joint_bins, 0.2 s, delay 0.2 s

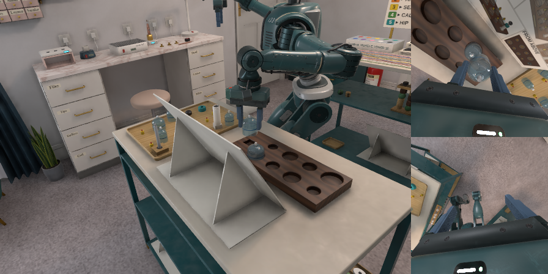R joints 113 51 -77 105 -66 115 -120, 389 -235 337, 0 0 -100, 0 -100 0, 110. L joints 100 117 -90 101 -93 100 -123, 206 618 146, 0 -1 -100, 96 -28 0, 49. Torso joints 330. Base. Camera 185 1397 558, 18 -85 -50, -98 -16 -9

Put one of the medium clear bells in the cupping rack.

128 128 128 128 128 128 128 255 123 134 132 103 125 124 115 88 128 128 128 128
